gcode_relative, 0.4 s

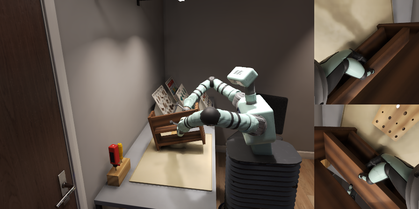R 533 -82 188, 24 97 -1, 0 -1 -100, 10, tips 17 29 104, 17 53 106, 3 50 105. L 531 20 187, 28 -96 -1, 1 -1 100, 10, tips 17 -30 103, 17 -54 106, 3 -51 105. Base. Camera 362 1444 821, 20 -93 -31, -98 -20 -4

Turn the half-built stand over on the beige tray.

T1 G91 G1 X-0.6 Y0.1 Z0.7 A0.0 B0.0 C0.0 S0.0
T1 M100 (thumb) -1.0 0.3 -0.7
T2 G91 G1 X-0.6 Y0.0 Z0.3 A0.0 B0.0 C0.0 S0.0
T2 M100 (thumb) -0.5 -0.1 1.0
